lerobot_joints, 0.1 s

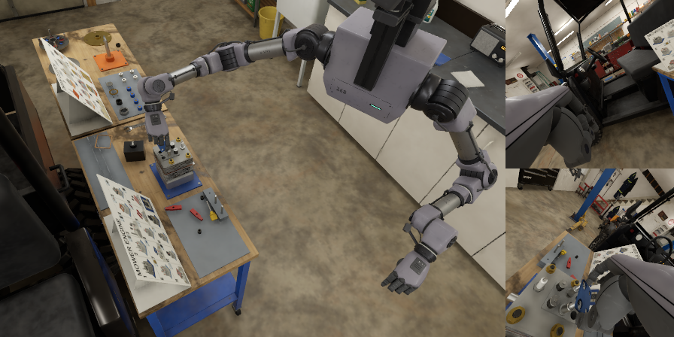R joints 8 60 75 94 -76 -78, 436 -574 219, 8 -3 -100, 52 85 2, 31, tips 14 15 124, 23 77 126, 5 44 66, -12 41 59, -28 39 53. L joints -25 41 123 23 -36 23, 435 359 236, 32 -14 -94, -94 9 -34, 0, tips 21 -44 80, 20 -47 125, 5 -44 74, -11 -40 66, -27 -37 60. Torso joints 636. Base. Camera 1035 166 1256, -55 -30 -78, -57 81 9
{"right_j1.pos": 8.4, "right_j2.pos": 59.6, "right_j3.pos": 74.5, "right_j4.pos": 94.3, "right_j5.pos": -75.6, "right_j6.pos": -78.0, "right_grip.pos": 32, "right_thumb_x.pos": 14.3, "right_thumb_y.pos": 14.8, "right_thumb_z.pos": 124.1, "right_index_x.pos": 23.2, "right_index_y.pos": 77.1, "right_index_z.pos": 125.7, "right_middle_x.pos": 5.0, "right_middle_y.pos": 43.7, "right_middle_z.pos": 66.3, "right_ring_x.pos": -11.6, "right_ring_y.pos": 41.3, "right_ring_z.pos": 59.2, "right_little_x.pos": -27.5, "right_little_y.pos": 39.4, "right_little_z.pos": 53.2, "left_j1.pos": -24.5, "left_j2.pos": 41.2, "left_j3.pos": 123.3, "left_j4.pos": 23.2, "left_j5.pos": -35.7, "left_j6.pos": 23.5, "left_grip.pos": 0, "left_thumb_x.pos": 21.1, "left_thumb_y.pos": -44.3, "left_thumb_z.pos": 80.3, "left_index_x.pos": 20.4, "left_index_y.pos": -47.4, "left_index_z.pos": 124.6, "left_middle_x.pos": 5.0, "left_middle_y.pos": -43.5, "left_middle_z.pos": 74.1, "left_ring_x.pos": -11.3, "left_ring_y.pos": -40.2, "left_ring_z.pos": 66.1, "left_little_x.pos": -26.9, "left_little_y.pos": -37.2, "left_little_z.pos": 59.9, "t1.pos": 635.8, "forward.pos": 0.0, "left.pos": 0.0, "turn_left.pos": 0.0}

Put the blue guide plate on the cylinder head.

{"right_j1.pos": 7.7, "right_j2.pos": 60.9, "right_j3.pos": 75.9, "right_j4.pos": 95.5, "right_j5.pos": -75.2, "right_j6.pos": -77.0, "right_grip.pos": 16, "right_thumb_x.pos": 15.3, "right_thumb_y.pos": 20.0, "right_thumb_z.pos": 123.9, "right_index_x.pos": 23.2, "right_index_y.pos": 70.6, "right_index_z.pos": 125.0, "right_middle_x.pos": 5.0, "right_middle_y.pos": 43.7, "right_middle_z.pos": 67.0, "right_ring_x.pos": -11.4, "right_ring_y.pos": 41.1, "right_ring_z.pos": 59.7, "right_little_x.pos": -27.3, "right_little_y.pos": 39.5, "right_little_z.pos": 53.1, "left_j1.pos": -24.5, "left_j2.pos": 41.2, "left_j3.pos": 123.3, "left_j4.pos": 23.1, "left_j5.pos": -35.8, "left_j6.pos": 23.4, "left_grip.pos": 0, "left_thumb_x.pos": 21.1, "left_thumb_y.pos": -44.8, "left_thumb_z.pos": 80.7, "left_index_x.pos": 20.5, "left_index_y.pos": -47.3, "left_index_z.pos": 125.0, "left_middle_x.pos": 5.0, "left_middle_y.pos": -43.5, "left_middle_z.pos": 74.0, "left_ring_x.pos": -11.3, "left_ring_y.pos": -40.2, "left_ring_z.pos": 66.0, "left_little_x.pos": -27.0, "left_little_y.pos": -37.2, "left_little_z.pos": 59.8, "t1.pos": 635.8, "forward.pos": 0.1, "left.pos": -0.2, "turn_left.pos": 0.0}
